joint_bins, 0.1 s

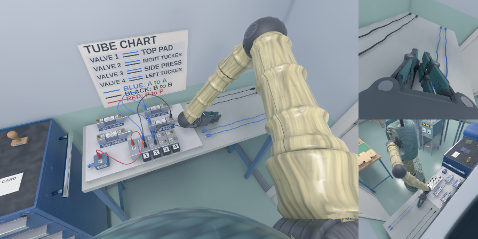R joints 105 24 22 101 -118 -88 -17, 724 -445 35, 20 -89 -41, -98 -22 0, 14. Torso joints 765. Base. Head -18 47. Camera 127 -25 763, 65 -21 -73, -31 -95 0

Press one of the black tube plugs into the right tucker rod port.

133 132 136 127 138 129 126 0 128 128 128 128 128 128
